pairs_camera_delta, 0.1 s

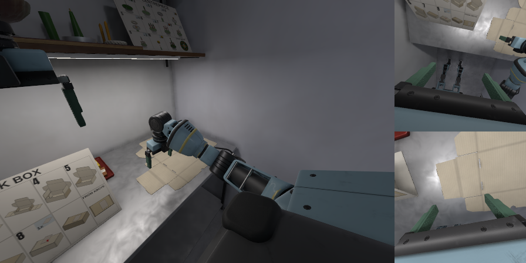R -180 134 640, -16 84 52, 62 -33 72, 110. L -280 -2 229, 0 88 47, 67 -35 65, 110. Base. Head -48 28. Camera 580, 0 -88 -48

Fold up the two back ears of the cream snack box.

R: position x=+0 y=+0 z=+0 | L: position x=+0 y=+0 z=+0 | base forward=+2 left=-3 turn_left=+0.0
